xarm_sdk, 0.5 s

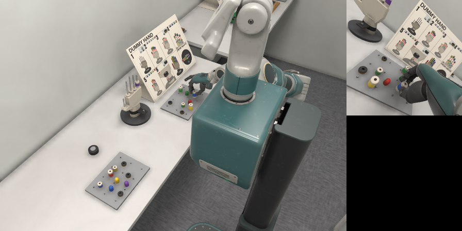R 385 -510 816, 14 -1 -99, 99 -8 14, 13, tips 16 43 122, 23 71 127, 3 70 127, -16 134 108, -36 121 89. Base. Camera -84 523 1809, 35 -60 -71, -86 -50 0
arm.set_servo_cartesian([385.0, -510.4, 816.3, 171.9, 0.0, 85.5])
arm.set_gripper_position(113)
arm.move_thumb(16.4, 42.6, 121.9)
arm.move_index(22.8, 70.9, 127.1)
arm.move_middle(3.0, 69.8, 126.5)
arm.move_ring(-15.7, 133.9, 108.1)
arm.move_little(-35.9, 120.5, 88.9)
base.move(0.0, 0.0, 0.0)

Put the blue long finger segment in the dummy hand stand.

arm.set_servo_cartesian([399.7, -493.8, 888.0, 171.6, 0.4, 86.0])
arm.set_gripper_position(0)
arm.move_thumb(16.5, 46.7, 120.3)
arm.move_index(22.5, 68.9, 126.8)
arm.move_middle(3.3, 67.4, 125.8)
arm.move_ring(-16.2, 134.1, 108.1)
arm.move_little(-35.9, 120.2, 89.4)
base.move(0.0, -0.1, 0.0)
